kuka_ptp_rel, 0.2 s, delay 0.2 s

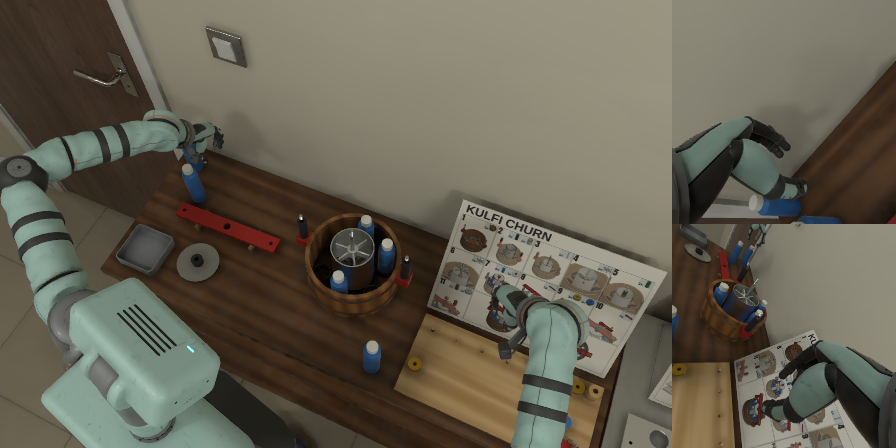R joints 67 72 -40 81 131 -88 -6, 558 -317 291, 0 0 -100, 59 81 0, 20, tips 13 16 105, 13 62 105, 6 37 62. L joints 88 92 -95 95 92 -46 52, 546 451 202, 0 -2 -100, -99 -15 0, 40, tips 13 -13 105, 18 -66 105, 3 -66 105. Torso joints 265. Base. Camera 64 -359 1352, 38 33 -86, 61 -79 -4

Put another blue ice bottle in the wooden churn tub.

R: PTP_REL {A1 -0.02, A2 0.04, A3 0.02, A4 0.05, A5 0.01, A6 0.01, A7 0.01}
R: GRIP(20.3)
L: PTP_REL {A1 -1.74, A2 -1.58, A3 0.03, A4 -7.65, A5 1.46, A6 -0.60, A7 1.30}
L: GRIP(40.0)
